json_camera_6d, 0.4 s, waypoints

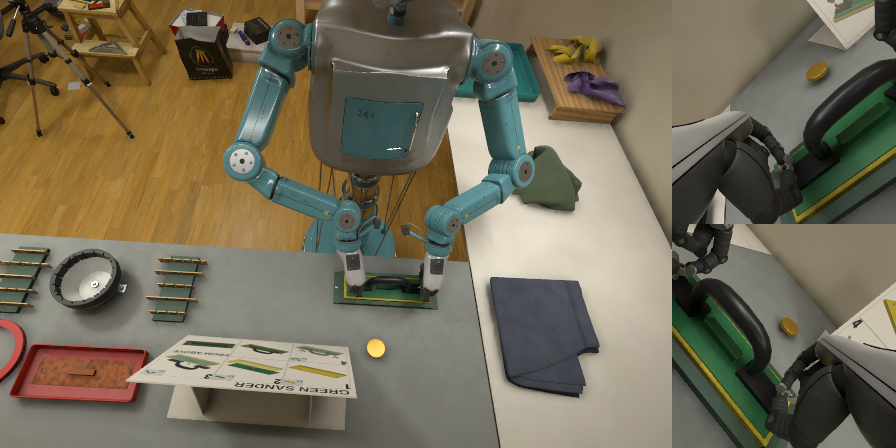R 48 170 1038, -6 52 85, 15 85 -51, 3, tips 18 34 106, 19 58 108, 7 45 63. L 242 182 1042, -6 52 85, -1 -85 52, 2, tips 18 -35 106, 20 -58 108, 6 -46 63. Base. Camera 1857, 6 -52 -85
{"right": {"position": [0.048, 0.170, 1.038], "rotation": [0.987, -0.099, 0.126, 0.150, 0.846, -0.511], "gripper": 0.003, "thumb": [0.018, 0.034, 0.106], "index": [0.019, 0.058, 0.108], "middle": [0.007, 0.045, 0.063]}, "left": {"position": [0.242, 0.182, 1.042], "rotation": [-0.998, -0.023, -0.055, -0.009, -0.852, 0.523], "gripper": 0.002, "thumb": [0.018, -0.035, 0.106], "index": [0.020, -0.058, 0.108], "middle": [0.006, -0.046, 0.063]}, "base": [0.000, 0.000, 0.000]}

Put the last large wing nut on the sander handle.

{"right": {"position": [0.046, 0.170, 1.045], "rotation": [0.998, 0.044, 0.043, -0.015, 0.850, -0.526], "gripper": 0.001, "thumb": [0.018, 0.038, 0.105], "index": [0.020, 0.052, 0.106], "middle": [0.007, 0.045, 0.063]}, "left": {"position": [0.246, 0.184, 1.048], "rotation": [-0.978, -0.201, 0.058, 0.201, -0.828, 0.523], "gripper": 0.000, "thumb": [0.019, -0.044, 0.101], "index": [0.021, -0.048, 0.102], "middle": [0.006, -0.046, 0.063]}, "base": [0.000, 0.000, 0.000]}
